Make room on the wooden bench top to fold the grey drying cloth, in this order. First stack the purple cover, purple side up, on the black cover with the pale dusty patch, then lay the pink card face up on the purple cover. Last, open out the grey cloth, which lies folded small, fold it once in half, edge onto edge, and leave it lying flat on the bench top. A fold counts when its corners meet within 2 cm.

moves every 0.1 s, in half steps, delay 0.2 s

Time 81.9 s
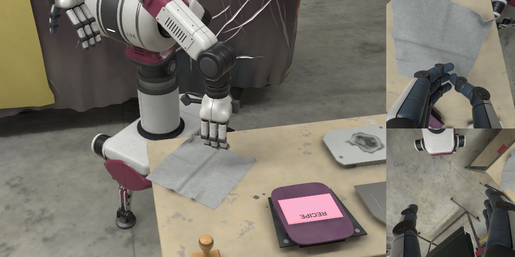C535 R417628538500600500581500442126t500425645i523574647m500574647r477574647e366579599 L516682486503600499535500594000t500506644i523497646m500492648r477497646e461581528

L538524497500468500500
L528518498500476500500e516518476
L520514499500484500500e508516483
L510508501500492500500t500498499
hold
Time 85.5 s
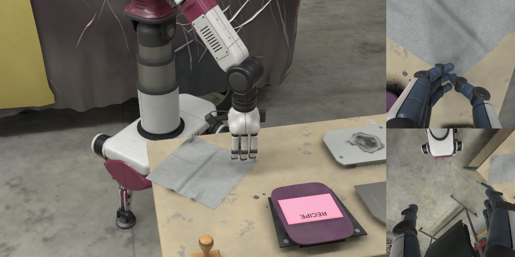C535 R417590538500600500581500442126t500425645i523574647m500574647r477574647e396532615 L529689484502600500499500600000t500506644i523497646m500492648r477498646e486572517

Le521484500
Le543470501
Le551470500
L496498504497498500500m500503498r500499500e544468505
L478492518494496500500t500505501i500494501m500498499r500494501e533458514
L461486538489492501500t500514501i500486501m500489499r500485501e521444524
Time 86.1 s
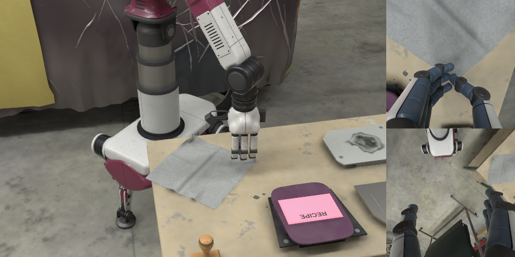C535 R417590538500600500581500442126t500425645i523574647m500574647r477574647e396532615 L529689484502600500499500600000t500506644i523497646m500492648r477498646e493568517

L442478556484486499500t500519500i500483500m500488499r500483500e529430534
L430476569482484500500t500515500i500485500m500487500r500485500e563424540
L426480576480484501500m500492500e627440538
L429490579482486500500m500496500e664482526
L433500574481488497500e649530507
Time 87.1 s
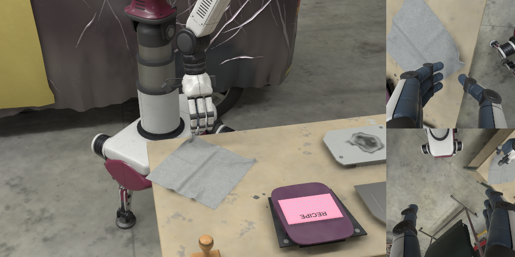C535 R417590538500600500581500442126t500425645i523574647m500574647r477574647e396532615 L500684513506596472481529594028t500524645i523478647m500478647r477478647e533558524

L489504512
hold
hold
L501508499
L500516497501500499500
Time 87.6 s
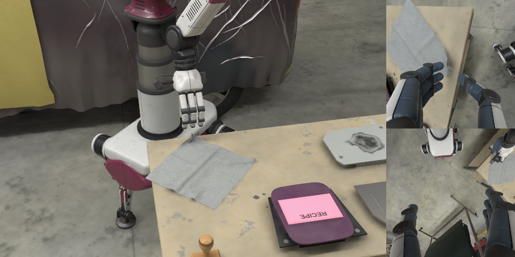C535 R417590538500600500581500442126t500425645i523574647m500574647r477574647e396532615 L496686518507594466479535591028t500524645i523478647m500478647r477478647e531564520

L500526497
L501530496
L502530491e504530487
L504526487e505524491
L503516484e501510496
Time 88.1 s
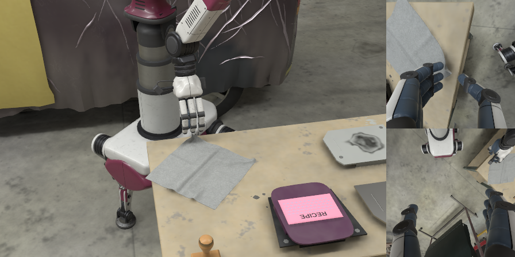C535 R417590538500600500581500442126t500425645i523574647m500574647r477574647e396532615 L496691518508594467479534592028t500524645i523478647m500478647r477478647e529569518

L503506481e504500501
L502500483
L504500490
L503500494
hold
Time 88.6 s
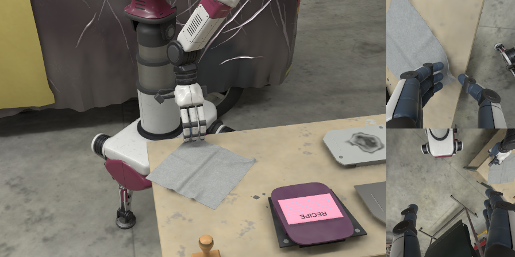C535 R417590538500600500581500442126t500425645i523574647m500574647r477574647e396532615 L497694514508594467479534592028t500524645i523478647m500478647r477478647e530571517

hold
hold
Lt500494500i500505500m500505500r500505500
hold
Lt500494500i500505500m500505500r500505500
Lt500494500i500505500m500505500r500505500
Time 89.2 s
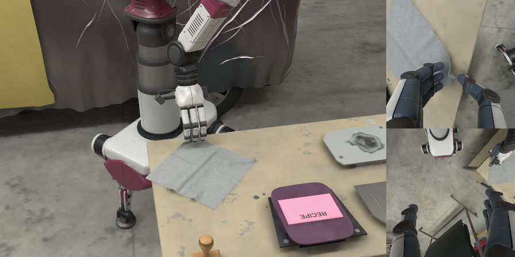C535 R417590538500600500581500442126t500425645i523574647m500574647r477574647e396532615 L497694513508594467479534592024t500522645i523480647m500480647r477480647e530571517

Lt500494500i500505500m500505500r500505500
Lt500494500i500505500m500505500r500505500
Lt500494500i500505500m500505500r500505500
Lt500494500i500505500m500505500r500505500
Lt500494500i500505500m500505500r500505500
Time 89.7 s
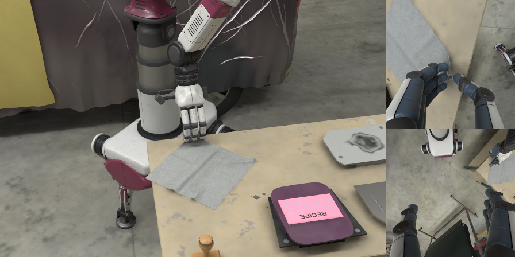C535 R417590538500600500581500442126t500425645i523574647m500574647r477574647e396532615 L497694513508594467479534592009t500514645i523487647m500487647r477487647e530571517

Lt500494500i500505500m500506500r500505500
Lt500494500i500505500m500506500r500505500
Lt500493499i500505500m500507499r500506500
Li500505500m500508499r500506500
Lt500497498i500506500m500504498r500506500
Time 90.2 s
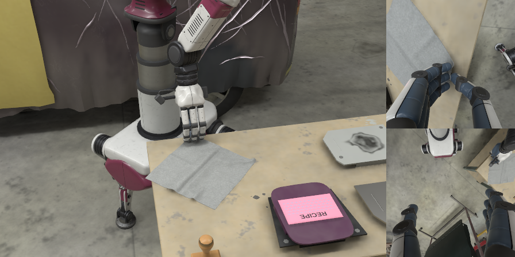C535 R417590538500600500581500442126t500425645i523574647m500574647r477574647e396532615 L497694513508594467479534592000t500508646i523494647m500491648r477493647e530571517

Lt500492497i500502499m500507497r500502499
Lt500487494i500504498m500510496r500504498
Lt500482492i500505497m500513495r500505497
hold
Lr500503498
Lt500485492
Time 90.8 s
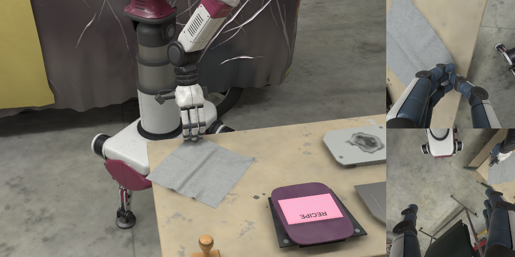C535 R417590538500600500581500442126t500425645i523574647m500574647r477574647e396532615 L497694513508594467479534592000t500506646i523500645m500490649r477500646e530571517

Lt500485492m500516494
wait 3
L496494496504494501500
L492486491510488504500
L488478484516480506500
L485474481519476506500
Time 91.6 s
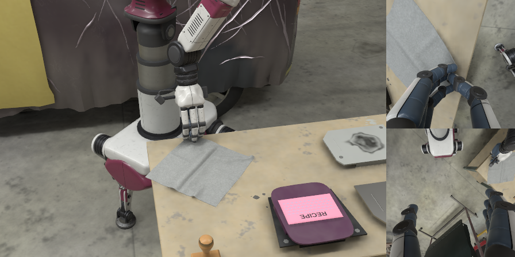C535 R417590538500600500581500442126t500425645i523574647m500574647r477574647e396532615 L497694513508594468478533592000t500504646i523503644m500488649r477504644e530570517

L483474482517478505500
L486478485514482505500
L491488489507488504500
hold
L500500500
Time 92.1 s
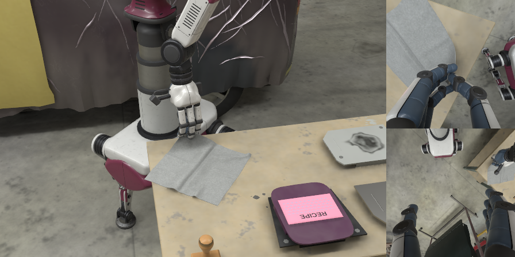C535 R417590538500600500581500442126t500425645i523574647m500574647r477574647e396532615 L493688509508598483460519590000t500503645i523503644m500488650r477503644e524560521

hold
hold
hold
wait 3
L501496493503492503500
L504492487506484503500
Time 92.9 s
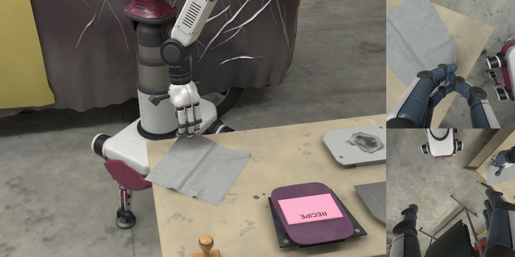C535 R417590538500600500581500442126t500425645i523574647m500574647r477574647e396532615 L493687509508598484458518589000t500503645i523503644m500488650r477503644e524559521

L506488478509472505500e517494508
L507484471512464508500e533500508
L512482465510456509500e549506509
L522480463510452509500e557512511
L539482460509450508500e565516515
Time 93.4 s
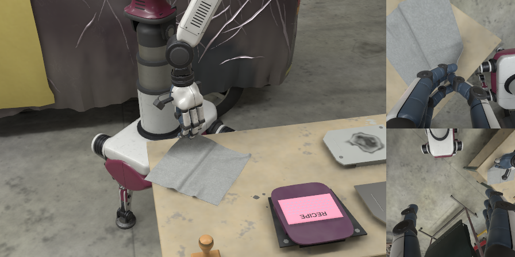C535 R417590538500600500581500442126t500425645i523574647m500574647r477574647e396532615 L494684504505600493438509578000t500503645i523503644m500488650r477503644e527558523

L553486456506450508500
L562492461505452510500
L566500468505452510500
L569508474505452512500
L568516478505452515500
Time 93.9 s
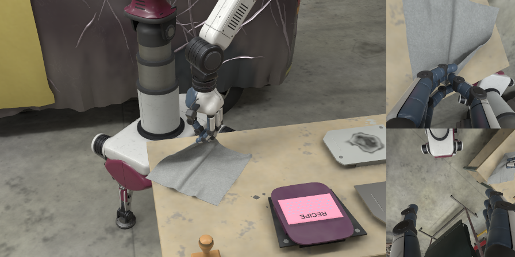C535 R417590538500600500581500442126t500425645i523574647m500574647r477574647e396532615 L506681494498600500410498543000t500503645i523503644m500488650r477503644e545562527

L562522488504456520500e557528529
L552524496503460521500e540518525
L544522499500466518500e528510520
L534522501499472516500e522510514
L526516501501480511500e516506512
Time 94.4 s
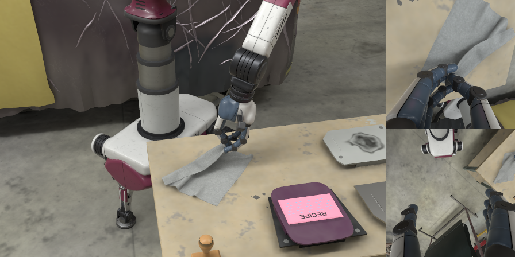C535 R417590538500600500581500442126t500425645i523574647m500574647r477574647e396532615 L522686490480598500402480504000t500503645i523503644m500488650r477503644e562570535

L520512502500486508500e512508508
L510506501
hold
hold
L500500500500500500500
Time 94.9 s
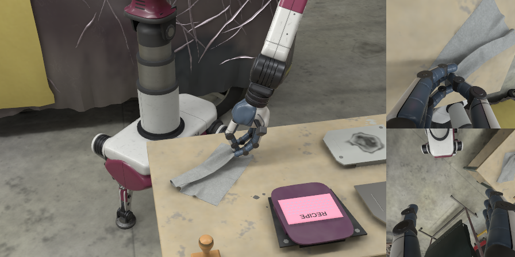C535 R417590538500600500581500442126t500425645i523574647m500574647r477574647e396532615 L527689490472596497404472491000t500503645i523503644m500488650r477503644e566572538

hold
hold
L504502504499496501500
L512504508500490503500e500494503
L521508513500484506500e500490506
L525510517500482506500e503490508
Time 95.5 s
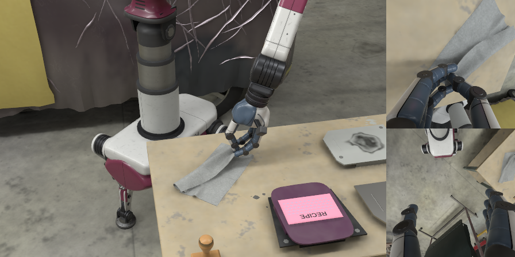C535 R417590538500600500581500442126t500425645i523574647m500574647r477574647e396532615 L527689490472596496405472490000t500503645i523503644m500488650r477503644e566572538

L522510517499482504500e503492508
L518508513499486504500e500490506
L510506507500492503500e499496501
L504502501e500498500
hold
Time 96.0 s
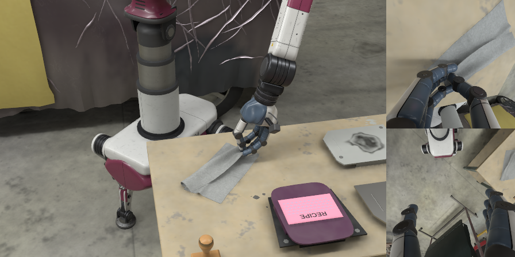C535 R417590538500600500581500442126t500425645i523574647m500574647r477574647e396532615 L532691494468595492409467476000t500503645i523503644m500488650r477503644e566570540

hold
hold
hold
L503506503
L504512504
L504510504499498499500
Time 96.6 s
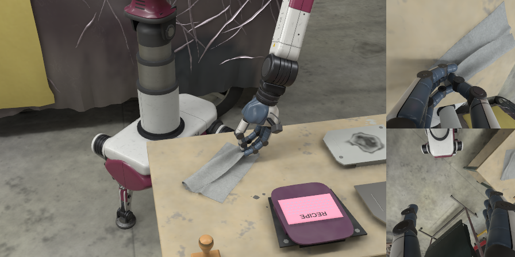C535 R417590538500600500581500442126t500425645i523574647m500574647r477574647e396532615 L533691494468594492409467475000t500503645i523503644m500488650r477503644e566570540

L501504501
hold
hold
hold
Lt500490494i500498500m500515494r500498501
